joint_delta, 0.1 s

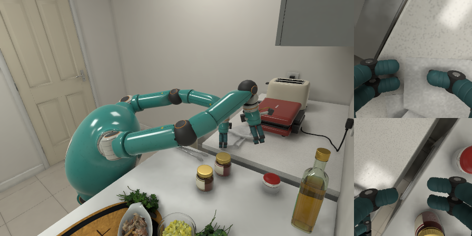R joints 127 56 -69 52 -93 99 -56, 691 -268 144, 24 -3 -97, -16 -99 -1, 32, tips 0 -25 130, 12 24 131, -12 24 131. L joints 134 14 -97 36 -63 89 121, 606 -76 6, 0 1 -100, 28 96 1, 30, tips 0 24 130, 12 -23 131, -12 -22 131. Torso joints 373. Camera 304 -970 614, 6 90 -43, 99 -10 -7

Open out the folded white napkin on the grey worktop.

R500500500500500500500499t500500500i500500500m500501500 L499501500502499498501501t500500500i500499500m500500500
